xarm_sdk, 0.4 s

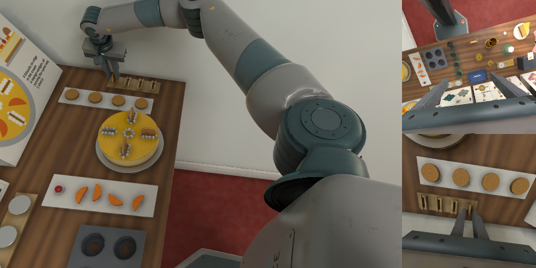R 611 -693 49, 2 -19 -98, 99 10 0, 20. L 476 214 432, 0 0 -100, 0 100 0, 128. Base. Camera 245 -4 801, -1 -56 -83, -98 -17 13
right.set_servo_cartesian([610.7, -692.5, 48.6, -179.8, 11.2, 95.8])
right.set_gripper_position(130)
left.set_servo_cartesian([476.1, 213.8, 432.5, 179.9, -0.1, -180.0])
left.set_gripper_position(850)
base.move(0.0, 0.0, 0.0)

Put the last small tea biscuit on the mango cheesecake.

right.set_servo_cartesian([610.8, -692.9, 44.6, -179.9, 11.2, 95.8])
left.set_servo_cartesian([475.8, 214.1, 432.5, 180.0, -0.1, -180.0])
base.move(-0.2, 0.1, 0.0)
